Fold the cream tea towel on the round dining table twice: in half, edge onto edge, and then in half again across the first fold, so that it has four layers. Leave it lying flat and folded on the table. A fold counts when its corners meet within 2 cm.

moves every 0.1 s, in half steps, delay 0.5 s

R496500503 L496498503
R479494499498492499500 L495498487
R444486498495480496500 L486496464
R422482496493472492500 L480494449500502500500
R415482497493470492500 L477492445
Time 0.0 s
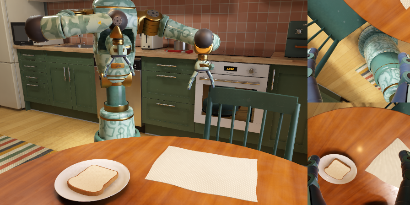C517 R467540466500600500595500532083t500451596i500549597e403503465 L540554480500600500405500469083t500550596i500451597e554517542

R417480498492470494500 L479492446498502499500
R417480498492470494500 L479492446499502497500
R418480496492470494500 L479492446
R418480494493470492500 L482494445500502500500
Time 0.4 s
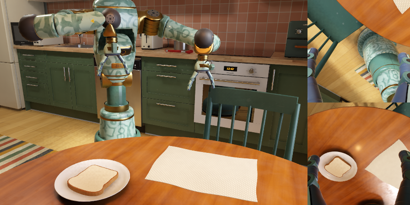C517 R461539466502600498591499541083t500450596i500549597e398502466 L539554475500600500405500469083t500550596i500451597e553518538

R418480494493470492500 L482494445
R418482494492470494500 L481492447498502499500
R418482496492470494500 L478492448498502499500
R418480496492470494500 L480494449500502500500
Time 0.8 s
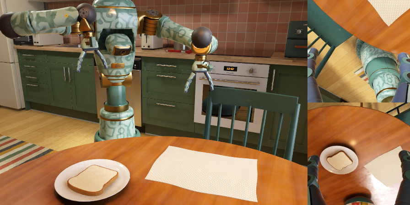C517 R443534464508599493580498560083t500450596i500549597e379501473 L535553463500600500405500470083t500550596i500451597e548518526

R418480494490470493500 L480494449500502500500
R418482494492470494500 L480492449
R437486497494478495500 L484492464498502499500
R469494501497488496500 L491496487
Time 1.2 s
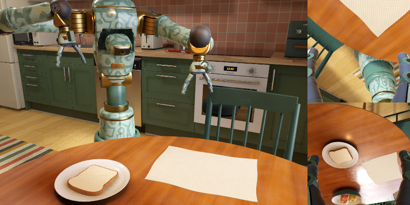C517 R427530463515598490565498576083t500450596i500549597e362499487 L532551450500600500404500472083t500550596i500451597e540517515

hold
hold
L495498506
hold
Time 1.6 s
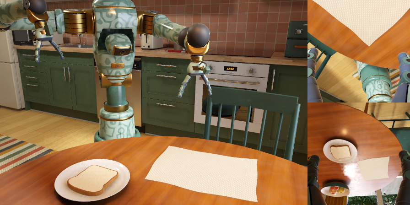C517 R410526461522597488547500588083t500450596i500549597e350496504 L529550438500600500404500473083t500550596i500451597e529512504

hold
R495502502
hold
R495500502
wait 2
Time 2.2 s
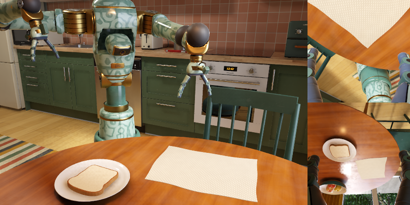C517 R409526461523597488544500590083t500450596i500549597e349495507 L528550437500600500404500473083t500550596i500451597e526511502

R496502503
R496508503e506510483 L496506505e486504491
R497520501e507522481 L496518505e486522491
R497532501e507534481 L495532506e486540491
R497542501e506538483 L497542507e486550491
R495544502500500500500e505536485 L497546505e486548491
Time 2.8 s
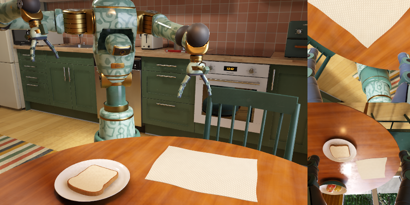C517 R408526461523597488544500590083t500450596i500549597e349495507 L528550437500600500404500473083t500550596i500451597e526511502

R496542503e505534485 L496542505e489542490
R496538503e506534483 L496534505e492538489
R497534501e506534483 L495532506e494536490
R497534501e506532483 L495532506e494534490
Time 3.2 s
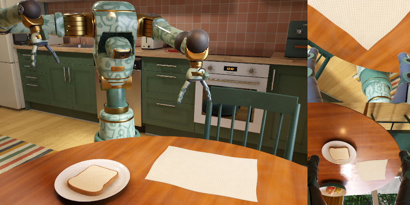C517 R408531461523597488545500590083t500450596i500549597e349499507 L528556437500600500404500473083t500550596i500451597e526516501

R496532503e506530483 L497530505500500500500e494532490
R496534503e505530485 L497532505e494534490
R497532501e505530485 L496530505e494534490
R497532501e505528485 L496530505e494534490
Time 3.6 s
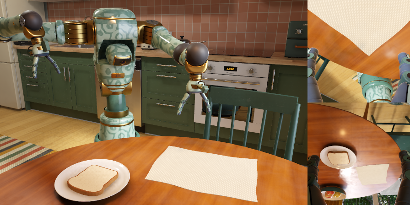C517 R408540461523597489544500590083t500450596i500549597e349506507 L528564437500600500404500473083t500550596i500451597e525527501

R496532503e505528485 L496530505e495534491
R496532503e505532485 L497532505e495536491
R496534503e505536485 L498532504e495536491
R496534503e505540485 L496532503e496538489
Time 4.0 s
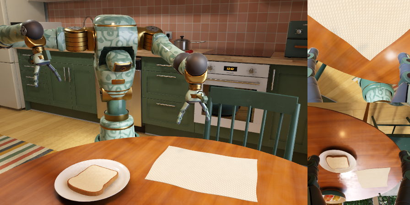C517 R408547461523597489545500590083t500450596i500549597e349513507 L528572437500600500404500473083t500550596i500451597e525535501

R495538502e505542485 L496534505e495542491
R495538502e505540485 L497536505e495542491
R496536503e505538485 L497534505e495540491
R496536503e505536485 L496532505e494540490
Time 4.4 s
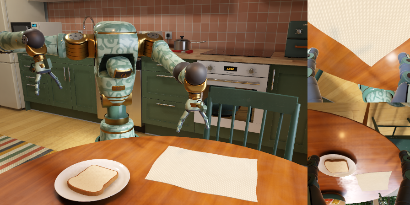C517 R408554461523597489545500590083t500450596i500549597e349517508 L528579437500600500404500473083t500550596i500451597e525544500

R497534501e505534485 L496532503e494542490
R496528503e505536485 L496526503e494542488
R496518505e504530486 L496514505e492532489
Le491512491
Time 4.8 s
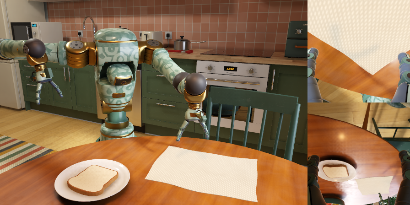C517 R408562461523597489544500590083t500450596i500549597e349524508 L528586437500600500404500473083t500550596i500451597e525554500

L498498504
hold
hold
hold
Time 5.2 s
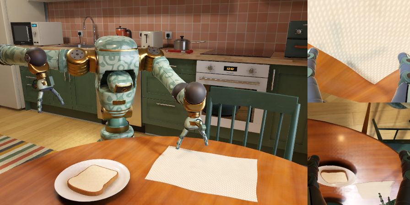C517 R408568461523597489545500590083t500450596i500549597e349529508 L528593437500600500404500473083t500550596i500451597e525565499

L495516506
L495530511
L494536513
L494534513
R495500502 L496522509
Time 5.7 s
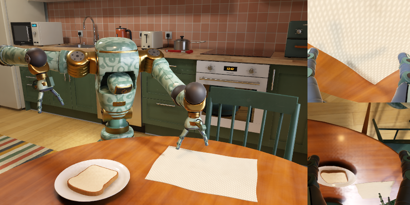C517 R408568461523597488545500590083t500450596i500549597e349530509 L528592437500600500404500473083t500550596i500451597e524567498

hold
hold
hold
hold
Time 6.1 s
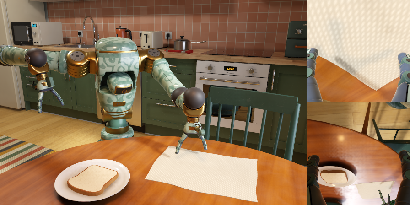C517 R408568461523597488545500590083t500450596i500549597e349530509 L528598438500600500404500473083t500550596i500451597e524570500

hold
L495498506
hold
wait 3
L498504504
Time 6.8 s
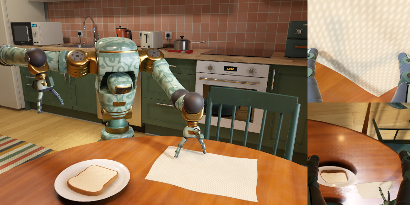C517 R408568461523597488545500590083t500450596i500549597e349530509 L528601439500600500404500473083t500550596i500451597e524572501

L498508504
L496508503
L496508503
L496508503
L498498504
hold
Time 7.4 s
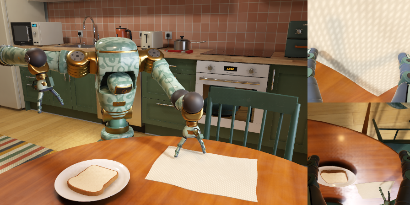C517 R408568461523597488545500590083t500450596i500549597e349530509 L527601439500600500404500473083t500550596i500451597e524573502

hold
hold
hold
hold
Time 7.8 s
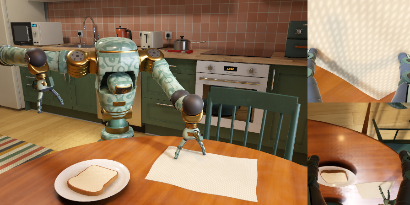C517 R408568461523597488545500590083t500450596i500549597e349530509 L527602439500600500404500473083t500550596i500450596e524573502

L496502503i500501500
L496504505
L490502517i500501501
L484502530
L478502536501498498500i500502501
L475502539501496498500e509522522
L476502542500496500500i500503501e517518526
L474504545500494500500e519516529
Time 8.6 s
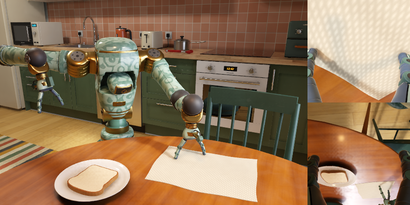C517 R408568461523597488545500590083t500450596i500549597e349530509 L527602440500600500404500473083t500550596i500450596e524573502

L471504548t500498501i500503501e519514529
L471504548502496501500e522510528
L472504544e521506526
L476502537e519500520
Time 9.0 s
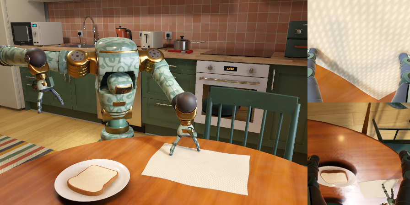C517 R408568461523597489545500590083t500450596i500549597e349530509 L523602447501600500404501472083t500551596i500450597e525578507

L484492524e518490509
L496478509t500495501i500508501e520478496
L520458496t500488500i500512500e528462489
L541448488500502500500i500510499e532448489
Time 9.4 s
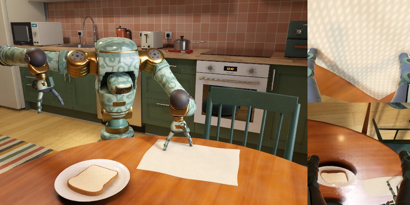C517 R408568461523597489545500590083t500450596i500549597e349530509 L518602456500600500405500468083t500551596i500450596e530582513

L553458492500512500500t500491499i500509499e538444498
L555474497500524500500t500494499i500510499e541446506
L556484502500532500500t500494500i500511500e541450513
L558488503500534500500t500494500i500505500e536452517
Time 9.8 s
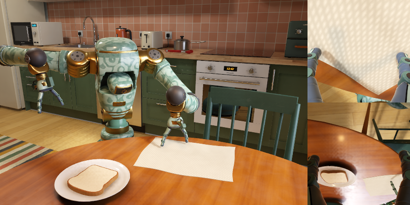C517 R408568461523597489545500590083t500450596i500549597e349530509 L517599459500600500405500469079t500546597i500456598e534580516

L559490506500534500500t500494500i500505500e532454517
L563492508500534500500i500501500e524464516
L563494508498534499500t500492499i500521495
L561494507498534499500t500499500i500501500
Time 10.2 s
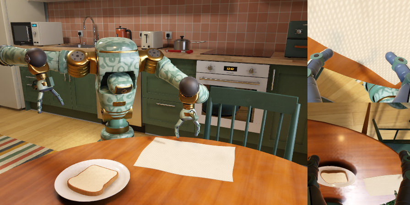C517 R408568461523597489545500590083t500450596i500549597e349530509 L528592458500600500402500480054t500534596i500469597e542569515

L563496503500532500500t500493499i500507499
L565498498500526500500t500501500i500492501
L565502489500516500500i500494501
L560506486
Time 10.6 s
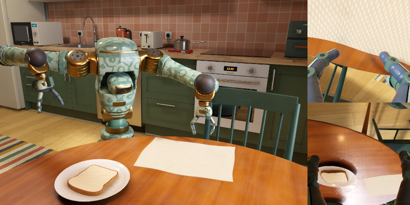C517 R408568461523597488545500590083t500450596i500549597e349530509 L542590458500600500400500505042t500528596i500475597e550559520

L536506490
L510502498
hold
hold
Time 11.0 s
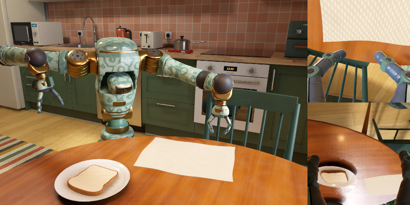C517 R408568461523597488545500590083t500450596i500549597e349530509 L556590458500600500403500526033t500523596i500480596e552556522

L492524498501502498500
L490548493
L490552493
L494542499
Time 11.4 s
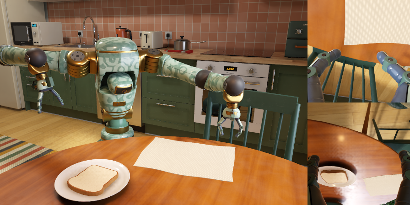C517 R408568461523597488545500590083t500450596i500549597e349530509 L563591456500600500404500527039t500525596i500476597e550555518

L496530505
L496518505
L496510503
Lt500495500i500505500
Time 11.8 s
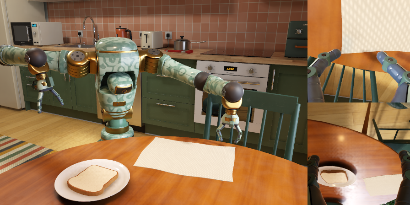C517 R408568461523597488545500590083t500450596i500549597e349530509 L562597455500600500404500528039t500525596i500475597e549557518

L494508504t500495501
L491508505
L491510505i500505501
L491510505500500500500t500495500
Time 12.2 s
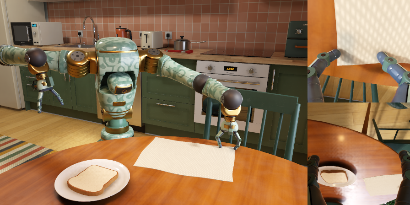C517 R408568462523597488545500590083t500450596i500549597e349530509 L562602455501600500404501528039t500525596i500475596e548560517

L491510505i500505500
L488510506t500496500
L488510506t500496500
L491510505t500497501
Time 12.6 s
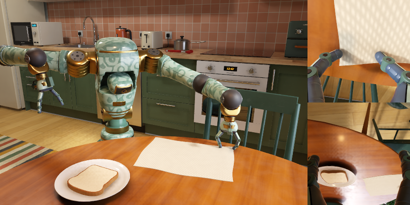C517 R408568461523597488545500590083t500450596i500549597e349530509 L562602455500600500404500528034t500523596i500478596e548560517

L491510505t500497501i500501501
L491510505t500497501i500499501
L491510505t500497501
L490512506t500497501
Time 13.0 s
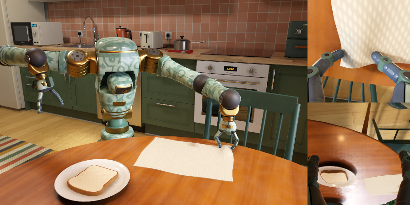C517 R408568461523597488545500590083t500450596i500549597e349530508 L560602455500600500404500528027t500518595i500480596e548560518

L488512506t500497501i500500501
Lt500497501i500500501
L491512505t500498501i500500501
L490512506t500497501
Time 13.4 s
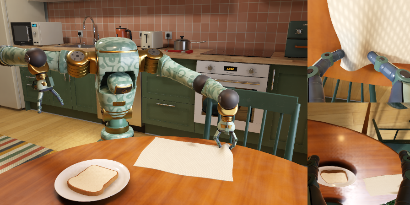C517 R408568461523597488545500590083t500450596i500549597e349530508 L559602455500600500404500528024t500514595i500479596e548560518

Li500500501
Lt500498501
Li500501500
Lt500492496i500519496
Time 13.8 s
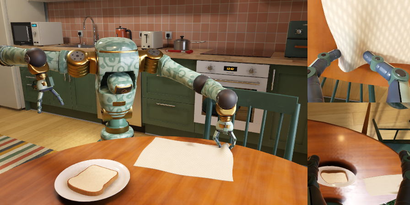C517 R408568461523597488545500590083t500450596i500549597e349530508 L558602455500600500404501528023t500509595i500476596e549561519

Lt500482488i500536486
Lt500476480i500544474
L496504503t500481485i500532478
Li500529480
L496500503i500529481
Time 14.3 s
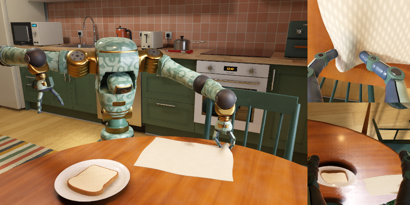C517 R408568461523597488545500590083t500450596i500549597e349530508 L557602456501600500404501528022t500505595i500473596e549561519

L496494503t500482485i500530480
L496480505499500497500
L488454507496500494500t500481484i500531478e508480502
L478434509496500489500t500480482i500531476
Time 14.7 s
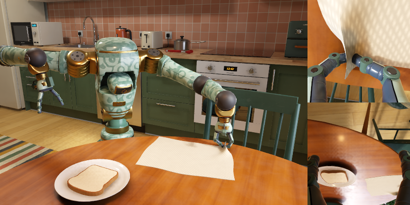C517 R408568461523597488545500590083t500450596i500549597e349530509 L557604456500600500404500528000t500496590i500490592e549561519

L465430512496500485500t500479482
L455438516495500482500i500532475
L447446519495500482500
L437454521495500482500t500479481
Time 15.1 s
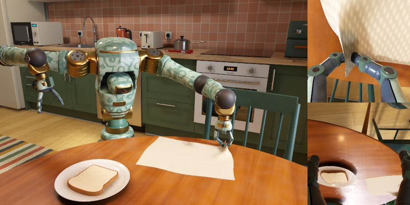C517 R408568461523597489545500590083t500450596i500549597e349530509 L557601456502600500404502528000t500496592i500490593e549561520

L432462523493500481500t500479480i500533474e502480492
L429470524493498481500e502470490
L426480525494498480500e497470483
L424488524494500480500e491474476
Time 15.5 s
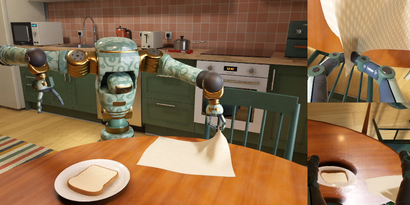C517 R408568461523597488545500590083t500450596i500549597e349530509 L550587458513599496405513528000t500495593i500489594e552556522

L424496526494500480500e487474472
L424502526494500480500e480476464
L424510524494500480500e472476456
L426520525493500477500e466480451
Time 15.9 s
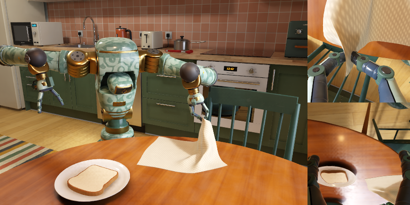C517 R408568461523597489545500590083t500450596i500549597e349530509 L536580463526596492408527527000t500495593i500489594e553552522

L430530522492500474500e457484446
L440532518493500477500t500478479e455488450
L465522512495500487500e472494471
hold
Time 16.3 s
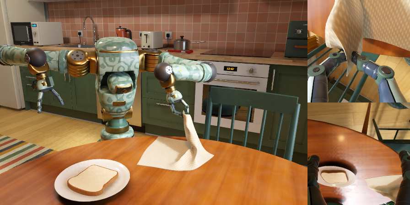C517 R408568461523597488545500590083t500450596i500549597e349530509 L521579468541590488413543526000t500495593i500489594e550546516

L496500503
Lt500478478
hold
hold
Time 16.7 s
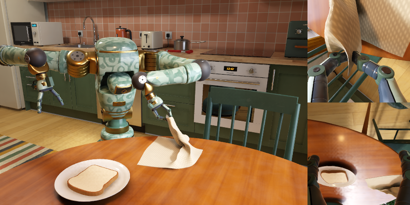C517 R408568461523597489545500590083t500450596i500549597e349530509 L508585471555582483422558524000t500495594i500489594e541542505

L497500501
hold
L497500501
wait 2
L488510507499500493500e489496490
L479522512497502488500e476494480
L475530510494504484500e468496474
L478534509494504484500e466494473
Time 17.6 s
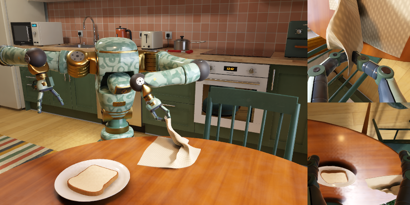C517 R408568461523597488545500590083t500450596i500549597e349530509 L507586472556581483422558523000t500495594i500489594e540542503

L480534508494502484500e464496474
L486532507496500485500e465498477
L488530506495500487500e469502481
L492526503496500489500e474504485
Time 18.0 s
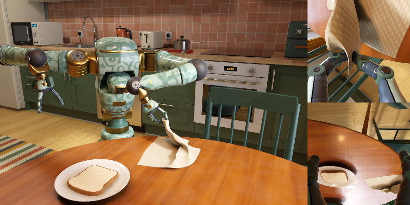C517 R408568461523597488545500590083t500450596i500549597e349530509 L505589473560578481426563523000t500495594i500489594e537541501

L494516504
L496506503499500497500
hold
hold
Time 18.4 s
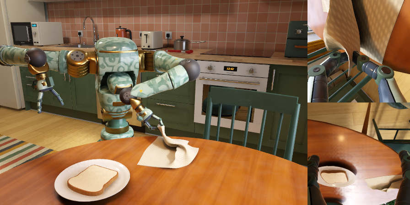C517 R408568461523597489545500590083t500450596i500549597e349530509 L502596474568570478434572522000t500495594i500490594e529541495

R535502481499498497500t500508500i500488500 L501498503496504514500
R573502459498496495500t500512500 L505496504490508526500
R592504451498496495500t500511499i500490499 L507496503486510533500
R593504453498494495500t500509499i500490499 L505496504486510533500
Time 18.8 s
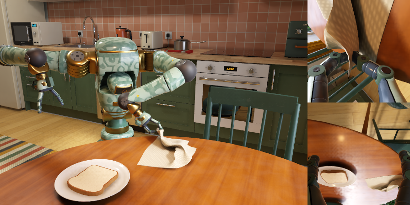C517 R408568461523597488545500590083t500450596i500549597e349530509 L501599474571567477437575521000t500495594i500490594e525541493

R597506460496494494500t500507500i500489500 L505496504486510533500
R597508464496494494500t500506500i500490500 L504496506486510533500
R599508469496494494500t500505500i500495500 L504496506486510533500
R601508473498494495500t500505500i500496500 L505496504488510534500i500533473e555518566
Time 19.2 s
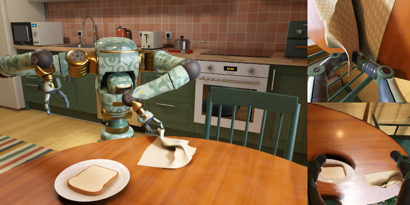C517 R418569456526596488543499590067t500460597i500538597e353540497 L502599474561574471429567520000t500495594i500490594e530540495

R602508480499494497500t500498500i500495499 L505496504488510534500
R603510485498496499500t500509499i500478494 L505498504486510533500
R602512486t500503500i500500501 L505498504486510533500
R601514488500496500500t500502500i500503501 L505498504486510533500
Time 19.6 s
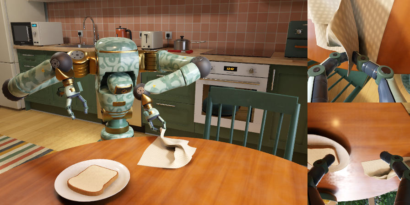C517 R440570447530595488539500592048t500469596i500527597e371556476 L503598475538583459415549520000t500495593i500489594e541540505

R600516490t500499500i500510502 L505498504486510533500t500479479
R598516494499496502500 L503500504486510533500
R598518498 L503500504486510533500
R598520503500498500500i500502500 L505500504486512533500i500534472
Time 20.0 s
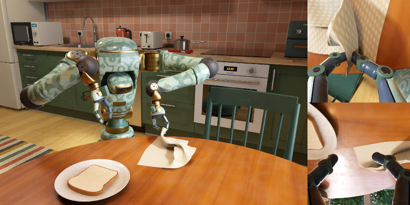C517 R462572442531594488536500593030t500474596i500515595e391560465 L504597475514585449407529523000t500494593i500489594e552542518

R597520506502496501500 L505498504486512533500
R596520512 L503498504487510532500
R593522520500498500500 L501498503492506521500t500479480
R589524527499498502500
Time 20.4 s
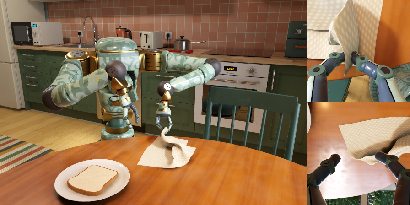C517 R484575440530595489533500594038t500475596i500523597e412560461 L505597476489580441404508528000t500494593i500489595e559545534

R579526533 Li500535471
R570526540 Lt500479479i500535470
R558524541
R548522538
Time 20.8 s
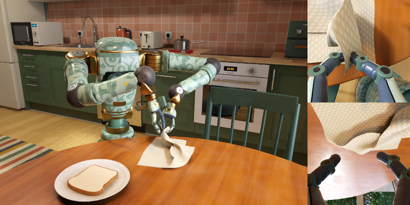C517 R506580442530595491531500595039t500475596i500525597e432558463 L506597476467569435407489535000t500493593i500488595e561546546

R526512525
R506504512
hold
hold
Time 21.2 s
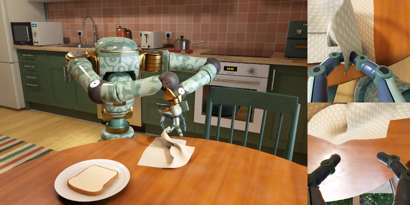C517 R523586448529595491530500595039t500475596i500525597e448556470 L507596476466568435407487536000t500493593i500488595e561546548

R492528503502498505500
R489556504504496511500
R489562504503498508500
R491552505502498505500
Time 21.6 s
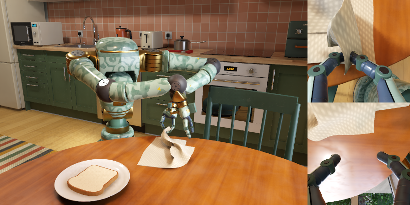C517 R529588452529595490531500595039t500475596i500525597e455556474 L506596476466568435407488536000t500493593i500488595e561546548

R493538506
R494520504
R492510503
Rt500505501i500495501
